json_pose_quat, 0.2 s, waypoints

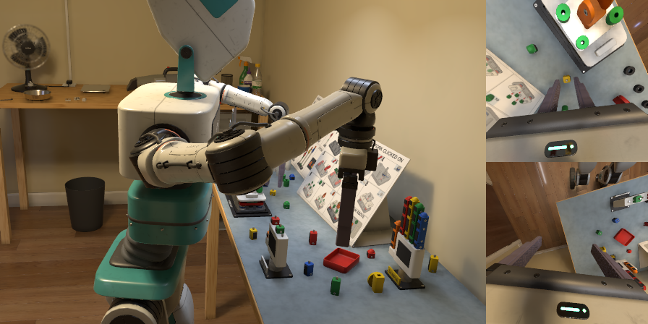R 430 -281 1117, 0 0 -100, 19 98 0, 128. L 318 505 898, 0 0 -100, -96 29 0, 36. Base. Camera 242 -1217 1553, -2 95 -32, 100 4 5
{"right": {"position": [0.430, -0.281, 1.117], "rotation": [0.000, -0.095, -0.995, 0.000], "gripper": 0.128}, "left": {"position": [0.318, 0.505, 0.898], "rotation": [0.001, 0.595, -0.804, -0.002], "gripper": 0.036}, "base": [0.000, 0.000, 0.000]}

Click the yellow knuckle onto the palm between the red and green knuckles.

{"left": {"position": [0.318, 0.505, 0.893]}}
